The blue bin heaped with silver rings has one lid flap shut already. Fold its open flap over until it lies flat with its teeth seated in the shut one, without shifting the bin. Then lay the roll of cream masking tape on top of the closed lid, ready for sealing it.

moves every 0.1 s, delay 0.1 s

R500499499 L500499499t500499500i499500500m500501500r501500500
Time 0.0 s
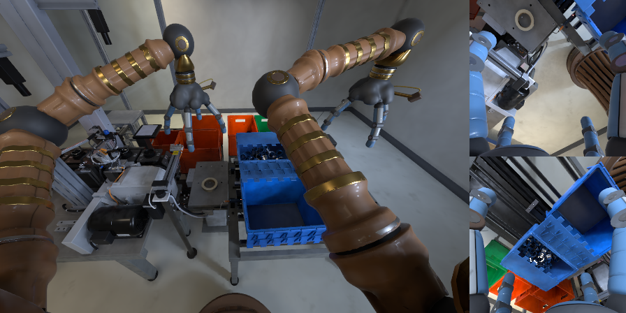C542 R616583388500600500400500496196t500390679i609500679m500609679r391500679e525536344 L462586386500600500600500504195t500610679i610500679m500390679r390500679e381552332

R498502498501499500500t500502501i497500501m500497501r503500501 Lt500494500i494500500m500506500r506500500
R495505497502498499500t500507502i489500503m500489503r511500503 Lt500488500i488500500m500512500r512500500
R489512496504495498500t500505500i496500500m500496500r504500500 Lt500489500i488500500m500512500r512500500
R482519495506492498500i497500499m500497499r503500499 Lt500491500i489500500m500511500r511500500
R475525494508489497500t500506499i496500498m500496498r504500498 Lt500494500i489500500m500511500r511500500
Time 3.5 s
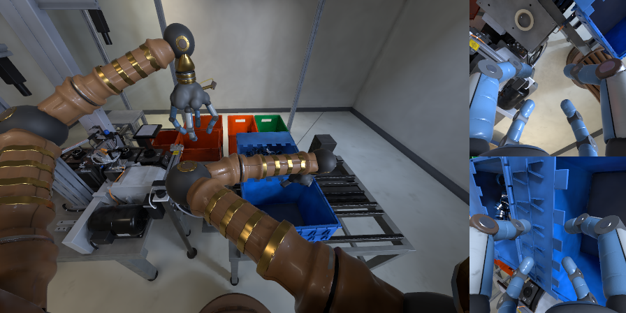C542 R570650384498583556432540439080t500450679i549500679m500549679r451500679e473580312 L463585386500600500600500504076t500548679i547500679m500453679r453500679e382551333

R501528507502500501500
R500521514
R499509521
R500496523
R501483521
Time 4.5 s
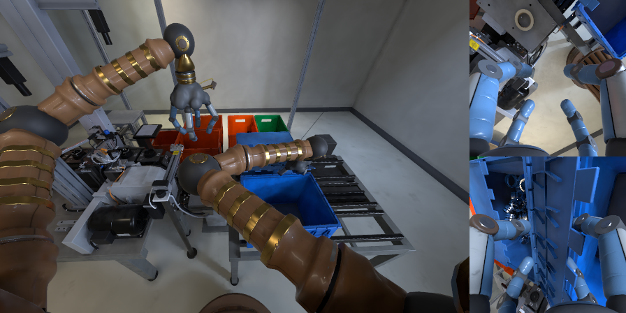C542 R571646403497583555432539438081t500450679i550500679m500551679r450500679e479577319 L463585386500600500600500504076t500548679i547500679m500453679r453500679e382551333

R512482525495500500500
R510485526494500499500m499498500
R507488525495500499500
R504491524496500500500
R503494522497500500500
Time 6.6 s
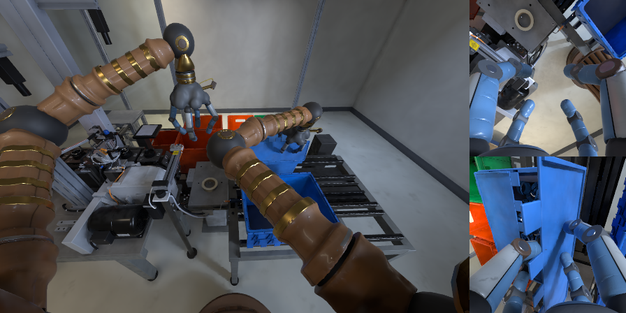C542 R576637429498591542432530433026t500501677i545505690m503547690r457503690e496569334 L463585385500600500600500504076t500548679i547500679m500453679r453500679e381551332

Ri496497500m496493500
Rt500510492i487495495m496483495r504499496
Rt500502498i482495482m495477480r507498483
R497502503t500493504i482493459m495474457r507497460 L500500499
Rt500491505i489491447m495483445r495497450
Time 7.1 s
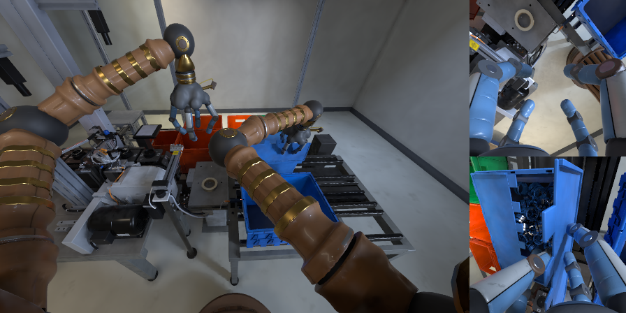C542 R576638429498592540432528432013t500512672i541510684m506545685r476502679e496569335 L463585386500600500600500504076t500548679i547500679m500453679r453500679e381551332

Rt500495503i496490459m494492455r489498462
Rt500497501i505494477m496503476r489499484
R502500498t500494503i505498493m499506496r494500497 L502499498
R502499498i502499496m499503497r497500497
R501499499m499501498r498500497
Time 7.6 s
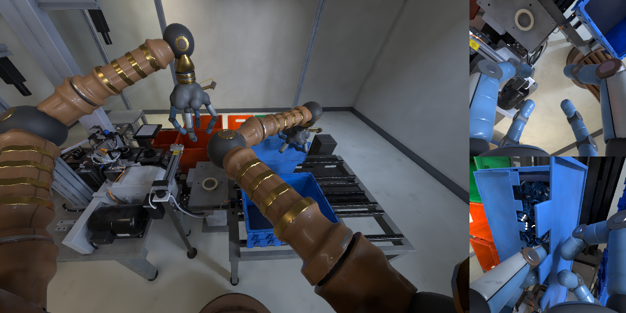C542 R576638429498591542432530433013t500502678i534500634m501534634r467500635e496569334 L463585385500600500600500504076t500548679i547500679m500453679r453500679e381551332

R501500504i500500499 L501499499
R501501509
R501500516499499499500
R500498521498498498500
R500497525498496498500 L501504500500498500500e500500500
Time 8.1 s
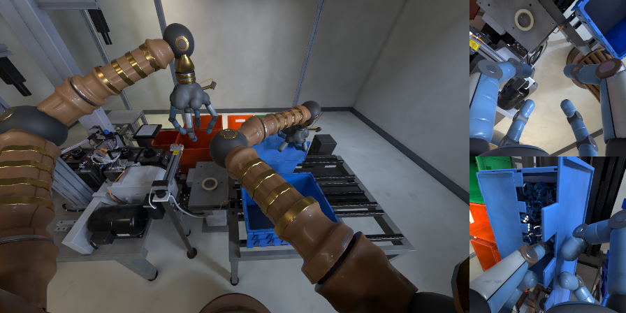C542 R576638435498591541433530432015t500500679i534500632m500534632r466500632e500569337 L463585385500600500600500504076t500548679i547500679m500453679r453500679e381551332

R500496526497493497500 L501512502501496500500e498496498
R500499526497492497500 L499523506502493499500e493493494
R500503526496491497500 L498533509502489498500e490494492
R500508525496490496500 L496542512502486498500e492507496
R500512523496490496500 L496548514503485497500e494521500
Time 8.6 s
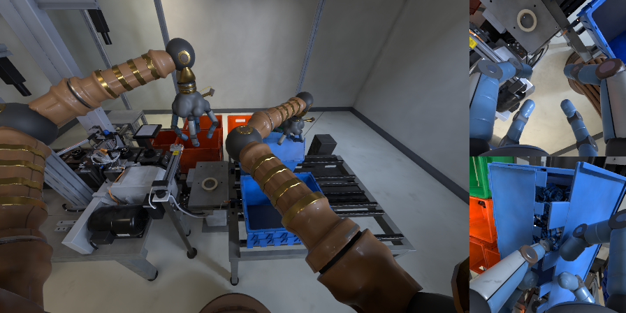C542 R575638450499594534445528421015t500500679i534500632m500534632r466500632e513571344 L462598389501600502598499517076t500548679i547500679m500453679r453500679e377550329

R500516520496491497500 L497551515503485497500e493529500
R500519518495491498500 L496551514503484497500e494531500
R500520514496491498500 L496551514504484498500e498532502
R501519511497493498500t500501500 L496551514504484498500
R500517508497495499500 L497550514504484497500
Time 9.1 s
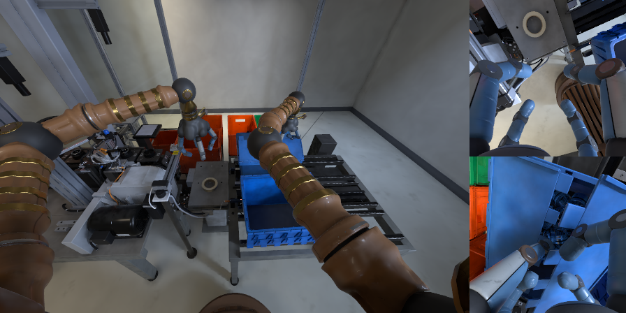C542 R575648460499597524461522410016t500499679i534500632m500534632r466500632e528577350 L459626398504600507589493545076t500548679i547500679m500453679r453500679e374565328

R500515506498496500500 L496550515504484497500
R500513504t500499500 L496551515503484498500
R500511503501499500500 L496551514503484498500
R500508502 L496551514504484498500
R501505502t500502498 L496551514504484498500
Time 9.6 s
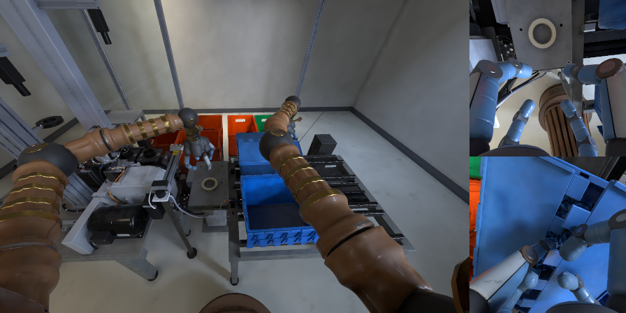C542 R574656464500598521466520408017t500498680i534500632m500534632r466500632e535580351 L457654407505599513571487570076t500548679i547500679m500453679r453500679e375581328

R501501503t500503498 L497551515504484498500
R500500504t500503498 L497551515504484498500e511536500
R501499504t500503499 L496551514504484498500e512537499
R501499503t500503499 L497550514504484498500
R500498502 L497546513504485498500
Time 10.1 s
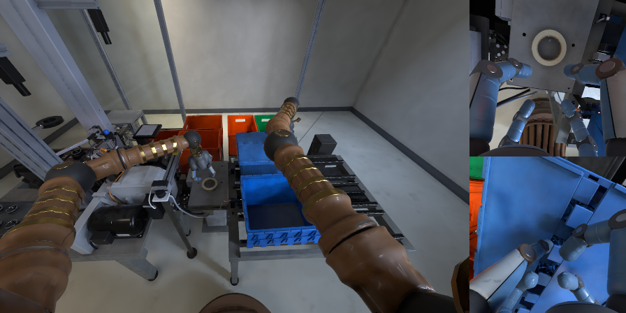C542 R574658466500598521466520408014t500501678i534500632m500534632r466500632e540580352 L454683415504598520546481587076t500548679i547500679m500453679r453500679e380598328

R500498502t500501500 L497539511503487499500
R501498501 L498527507503491499500
R501499500t500499500 L500516504502495499500
R500499499t500498500 L500507501
Rt500498501
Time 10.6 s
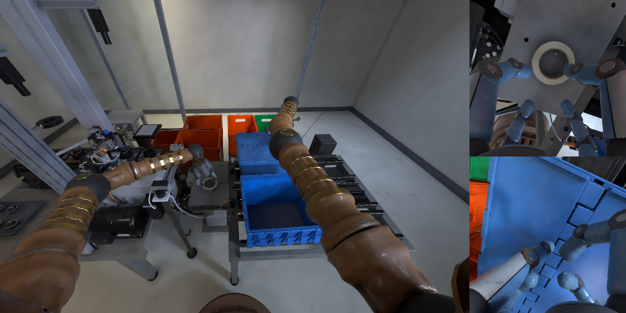C542 R574657468499598522466520408013t500502678i534500632m500534632r466500632e543580353 L453699420503597523530477593076t500548679i547500679m500453679r453500679e384606327

hold
hold
hold
hold
R500498497 L500498500
R500498496
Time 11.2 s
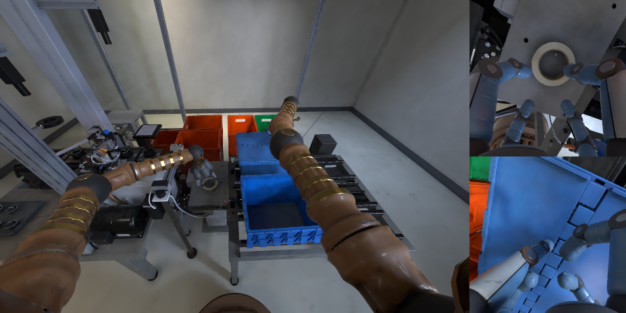C542 R574657469499598522466520408015t500500679i534500632m500534632r466500632e543580353 L453699420502597524530477593076t500548679i547500679m500453679r453500679e383606327

hold
L500499499
hold
R501498498 L500500499
R501493497500501500500 L500504497
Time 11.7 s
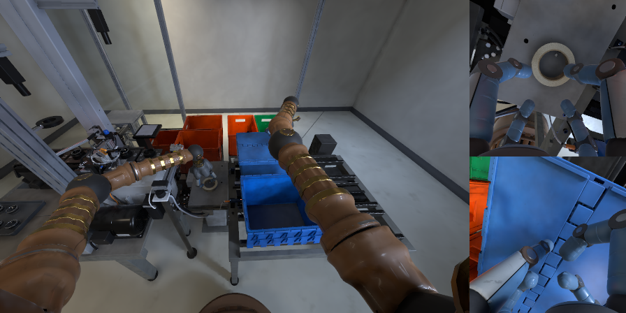C542 R574657468499598522466520408015t500500679i534500632m500534632r466500632e543580353 L453699421502597524530477593076t500548679i547500679m500453679r453500679e384606327

R502487497500502500500 L500510495498499501500
R505475496501503500500 L499520492495499501500
R510466494502505500500 L498529489494500501500
R519461490503508501500 L498532490495500500500
R528463485503510501500 L499530493497499500500
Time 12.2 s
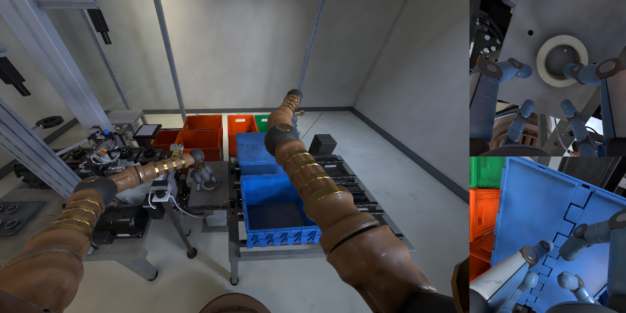C542 R579643466501597525458523412015t500500679i534500632m500534632r466500632e537573352 L452712417501599516529484594076t500548679i547500679m500453679r453500679e388611327

R539471481503510500500 L500527495
R545481479502510500500 L501523497500500501500t500497500i497500500m500503500r503500500
R548485478503511500500 L501517499t500491500i491500500m500509500r509500500
R548486478503512500500 L501513499500500500500t500488500i488500500m500512500r512500500
R547486478503511500500 L500506499t500488500i488500500m500512500r513500500
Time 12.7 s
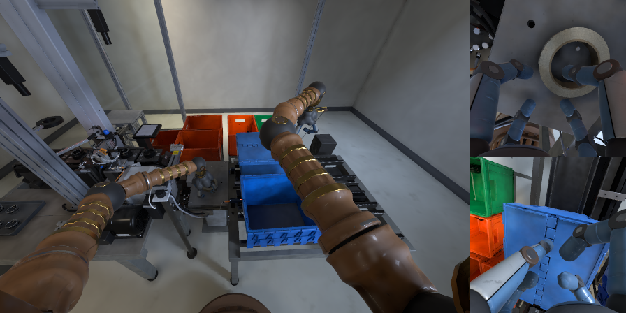C542 R602632456505595530441527424015t500500679i534500632m500534632r466500632e534568351 L452724416501599514529486595061t500540679i540500679m500459679r460500679e392617327

R547485478503511500500 Lt500488500i487500500m500513500r513500500
R547485477503511500500 L500499499t500488500i487500500m500513500r513500500
R547485477503511500500 Lt500493499i494500499m500506499r506500499
R547485478503511500500 Lt500496498i493500497m500507497r508500497
R547485478503511500500 Lt500492495i488500493m500511493r513501493
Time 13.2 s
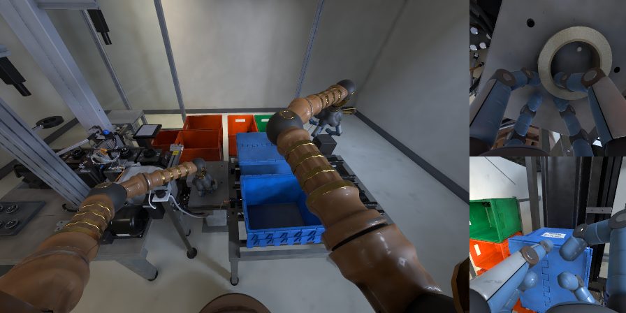C542 R628624444511593535427531440015t500500679i534500632m500534632r466500632e540563353 L452724416501599514529486595034t500527679i527500679m500474678r473499679e392617327

R546485478503511500500 Lt500488493i482501490m500517491r518501490
R546486478503511500500 Li484501492m500513493r515502492
R541487480503510500500e522500503 Lt500491496i489504495m500505498r507504497
R534489483502508500500 Li492506496m500499501r504505499
R524492488502506499500 L500494500t500492497i491504496r507504497
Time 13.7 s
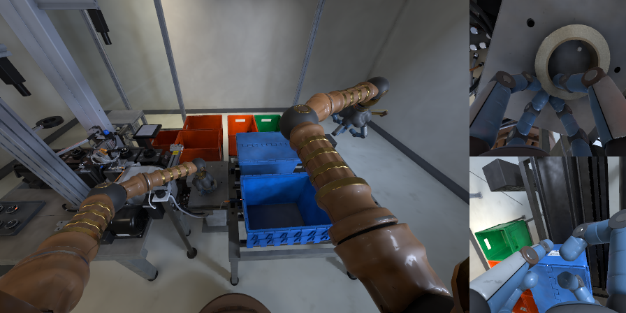C542 R651617434517591537416533456015t500500679i534500632m500534632r466500632e550560354 L452724416501599514529486595017t500525677i522496676m500488671r481497675e392617327

R515494492501504499500 L499488500
R506496495 L499479501
L500471502t500490496i490504496m500501501r509503496
L500467503t500489494i488505494m500503499r511503494
L500468504t500487494i486505493m500505498r513503494
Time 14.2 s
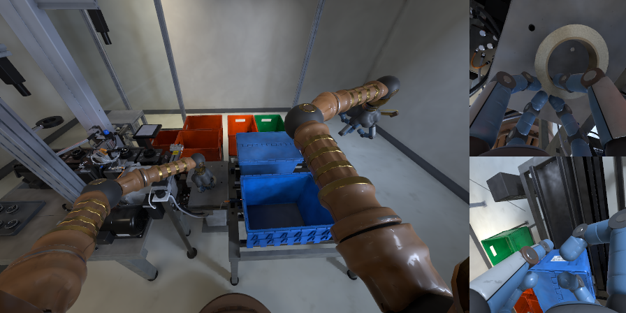C542 R656616432519591537415534459015t500500679i534500632m500534632r466500632e552560354 L452713417501599515529486595017t500525678i521495676m500488672r481496675e388611328

L500476503t500487493i484505491m500506496r514504492
L500485502
L500493500t500487493i483506491m500504498r514506493
L500497499m500502499r513506493
hold
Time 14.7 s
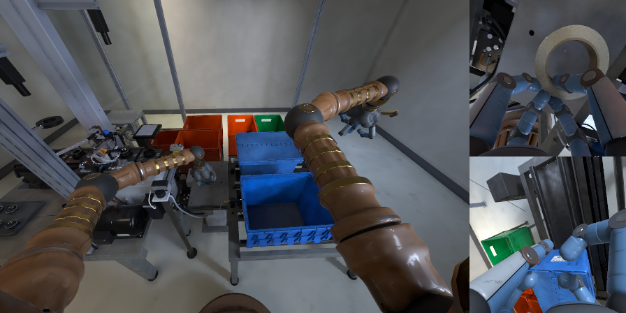C542 R655616432519591537415534459015t500500679i534500632m500534632r466500632e552560354 L452706418501599514529486595011t500524678i516494674m501493669r485494674e387608329

Lt500486493i490506495r511507494
Li489505494m500501500
hold
R500499499
L499499498r511509494
R499499499
R499499499
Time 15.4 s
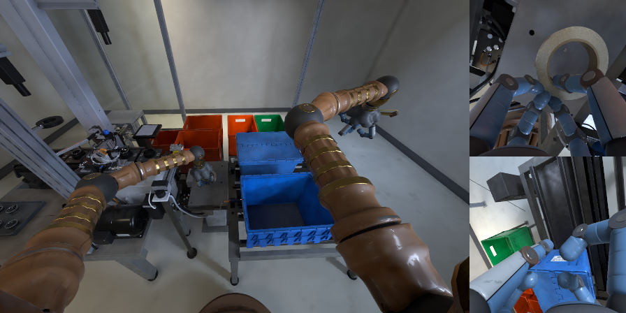C542 R655616432519591537415534459015t500500679i534500632m500534632r466500632e552560354 L451706418501599514529486595011t500524678i515495674m500493669r485494674e387608329

L500499499
hold
L500496500
L500490501t500485492r510510494
L501480502500501500500
L502469504
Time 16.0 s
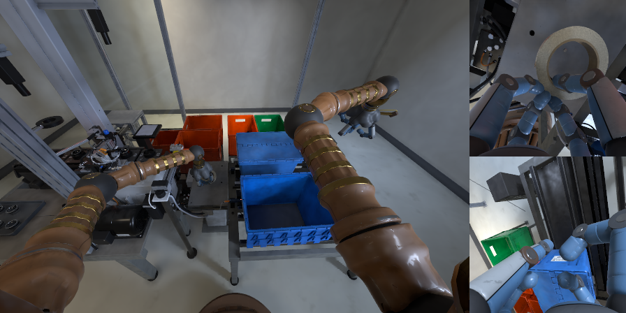C542 R655616432519591537415534459015t500500679i534500632m500534632r466500632e552560354 L451704419501599514529486595011t500524678i515495674m500494669r485494674e387607330

L502459507501501500500e501484506
L502451508500502500500
L502447508500502500500r510511494
L503446509500502500500
L505447509500502500500
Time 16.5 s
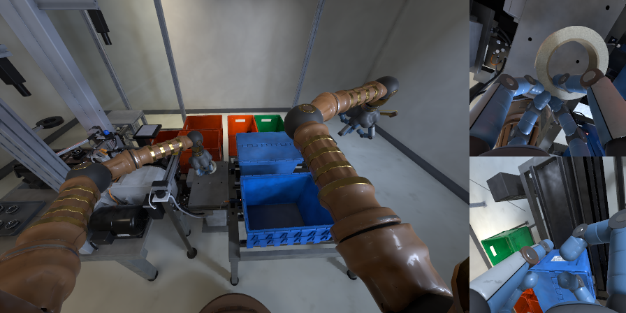C542 R655616432519591537415534459015t500500679i534500632m500534632r466500632e552560354 L453679423501599515532486594011t500524678i515495674m500494669r484494674e385593333

L507447509500502500500
L513449509500503500500
L520451510500504500500
L529457510500504500500t501485492r510512494
L538465509500505500500
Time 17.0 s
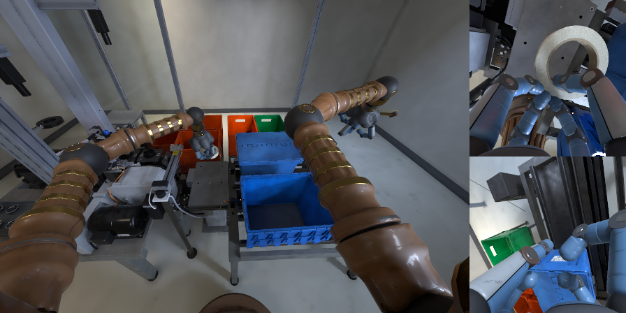C542 R655616432519591537415534459015t500500679i534500632m500534632r466500632e552560354 L460652429502599514537486592011t500524678i515495674m500494669r484494674e392578339

L545475508501506499500
L549484508501506500500
L551491506501505500500
L553496505501505500500e550503514
L553499504501506500500
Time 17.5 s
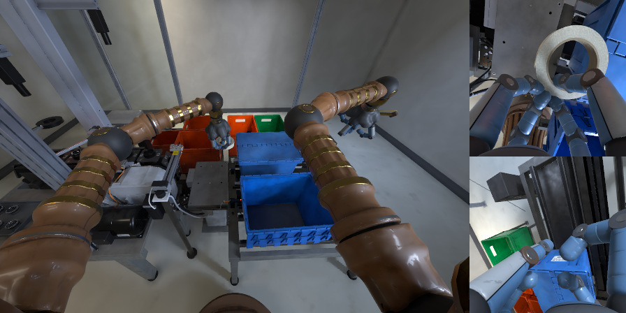C542 R655617432519591537415534459015t500500679i534500632m500534632r466500632e551560354 L486642434504599514546486588011t500524678i515495674m500494669r484495675e414574347

L553501504501506499500t501485492r509513495
L552500505501506499500
L552500504501506500500
L552500504502506500500
L552500504502505499500
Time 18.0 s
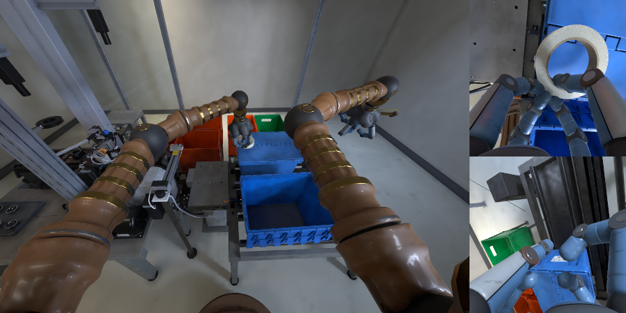C542 R655616432519591537415534459015t500500679i534500632m500534632r466500632e551560354 L516643437505599513556486582011t500524678i514495674m499494669r484495675e443573350

L545506504502505499500
L535515503502504500500
L520522501
L507524500
L498521499501500499500
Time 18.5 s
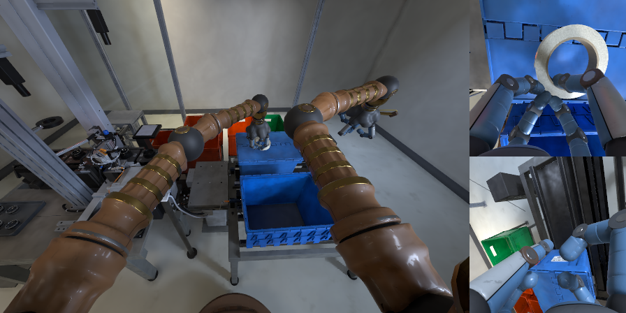C542 R655616432519591537415534459015t500500679i534500632m500534632r466500632e550560354 L535650439506599513561486578011t500524678i514495674m499494669r484495675e464577347

L496514499
L498507498
hold
hold
L498499498501500500500
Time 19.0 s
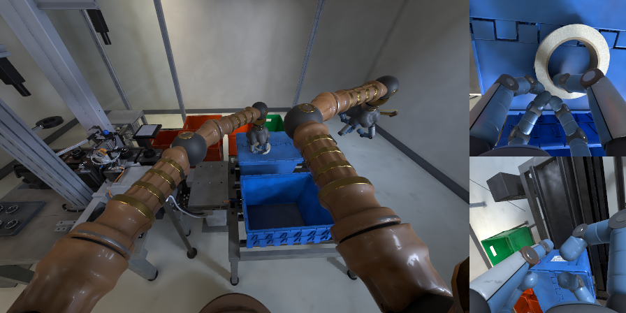C542 R655616432519591537415534459015t500500679i534500632m500534632r466500632e551560354 L535656439507599514561485578011t500524678i514495674m499494669r484496675e464579347

hold
hold
Lt500492496i495503497r504504498
Lt500501500i499500500m500501500r501500500
Li501500500m500499500r499500500
